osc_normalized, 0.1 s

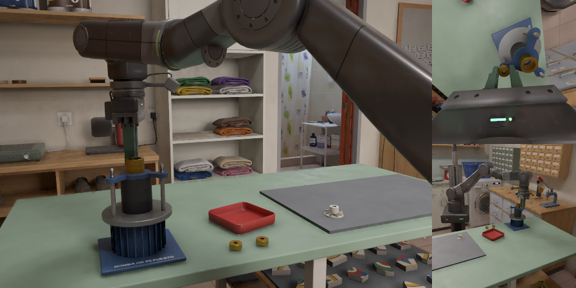R 552 529 179, -1 0 -100, -100 -9 1, 24. Camera -165 350 318, 99 1 -16, 1 -100 -1

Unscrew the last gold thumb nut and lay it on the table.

[0.000, 0.000, 0.000, 0.001, -0.001, 0.245, 0.64]
